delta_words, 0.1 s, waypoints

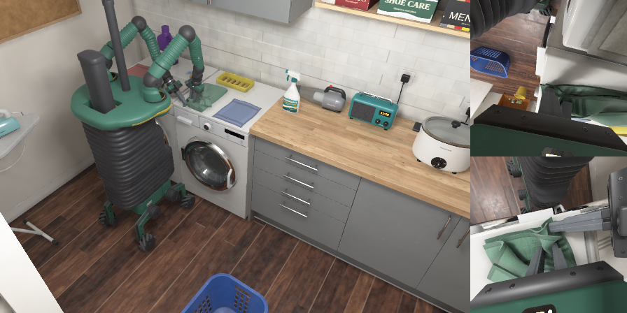R -272 1324 2101, -22 96 14, -81 -26 52, 20. L -324 1333 2080, 57 74 -36, 54 0 84, 0. Base. Camera 2205, 1 66 75, 100 -1 0

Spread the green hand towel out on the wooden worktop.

R right 15 up 17 away 4 tipaway 0 close 2 L down 3 away 1 tipleft 1 B500500500
